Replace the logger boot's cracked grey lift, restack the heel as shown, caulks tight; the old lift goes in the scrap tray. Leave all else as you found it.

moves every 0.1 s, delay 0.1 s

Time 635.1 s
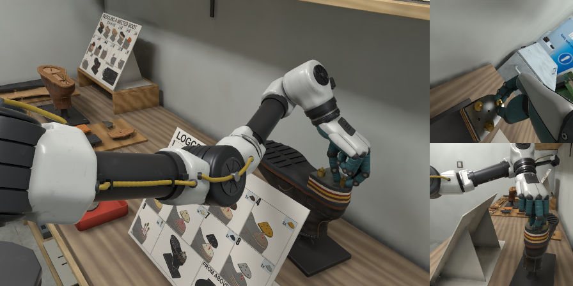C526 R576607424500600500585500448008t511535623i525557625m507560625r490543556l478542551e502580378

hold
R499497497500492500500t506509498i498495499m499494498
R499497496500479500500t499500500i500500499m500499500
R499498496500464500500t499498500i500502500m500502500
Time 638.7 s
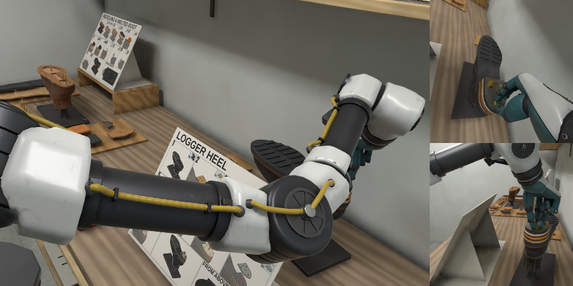C526 R576606423500600499501501600004t514537624i524555625m507558626r491540561l479540555e525575343

R499498499501540499500t502508498m499493497r500501497l500501498
R499498499500541499500t503507498m499493497l500501498
R499498499500542500500l500501498
R499498499500542500500i499498499m500494497r499501499
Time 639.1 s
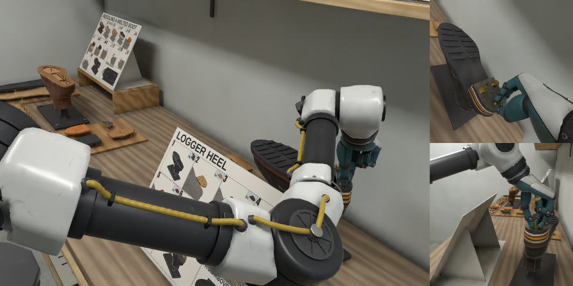C526 R576606423500600500554500584004t512537624i524555625m506559626r491541558l479541553e526578333

R499499499500542500500t505506499i499498500
R500499498500542500500t506506499r499502499
R500499498500542500500t507507498r500501500
R499499499499540500500t508507498m499495498
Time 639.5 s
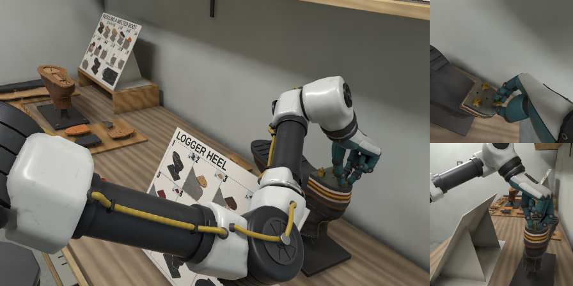C526 R576606423500600501588500547008t510536624i525557626m507559626r490542557l479542552e518588344

R498499500499536500500t507506499m499499500r500500501l500499501
R497499501499529499500t507505499i498495498m500501501r500499502l500499502
R498499501499517499500r500499503
R498499501t507503499m500499499r500499503l501499502
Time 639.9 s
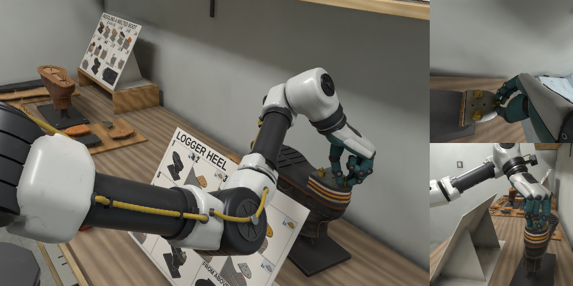C526 R576606422500600500600500495007t510535624i525559626m506556625r490542558l478541553e509590361

Rm500498499l501499502
Rt508505499r500500502
Rt508510498i498492497m500497499r500500501
Rt504505499i499496499m500499500r500500499
Rt499500500i500501500m500501500r500500499l500500499
Rt500497500i500502500m500503500
Rt500495500i500504500m500505500
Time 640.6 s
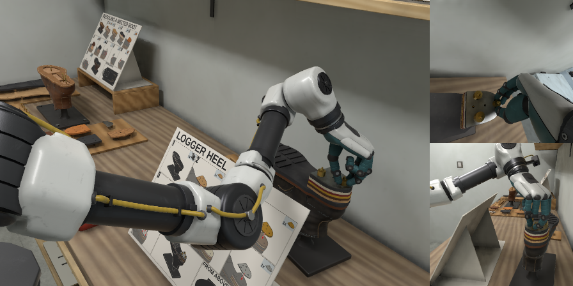C526 R576606423501600500600499492009t510534624i525559626m506557625r490541560l479540555e508589364

Rt502491500i500510499m500511500r500500501l500500501
Rt503493500i499509499m500511500r500499503l500500502
Rt503497500i499505499m500507500l501499503
Rt503500500m500502500r500499503
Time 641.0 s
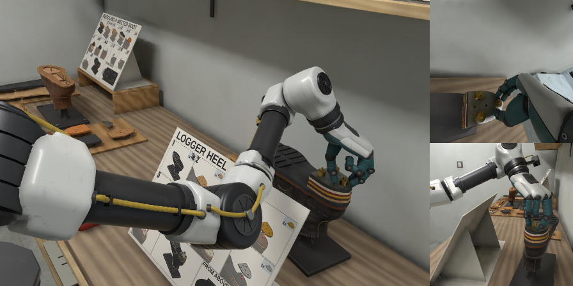C526 R576606423500600500600500493026t512526624i524568625m506567625r490541561l479540555e508589364

Ri500499500m500499500r500500502l500500502
Rr500500502l500500502
R498495499r500500502
R498491498
R499486498
